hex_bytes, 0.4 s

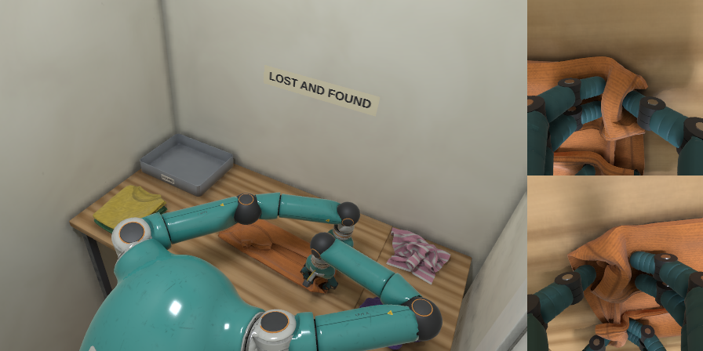R 213 1066 795, 8 97 22, -82 -6 57, 31, tips 0 -25 145, 12 21 145, -12 25 147. L 273 1069 880, -3 100 6, 81 5 -58, 13, tips 0 14 142, 12 -16 144, -12 -16 143. Base. Camera 1885, 2 63 78, 100 -4 0

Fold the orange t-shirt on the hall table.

7FF83A7FD800800800EB88008C77C580073D7D08007647D37FE7CD80B800800800C3380083981E8007D58198007CA81C800800800
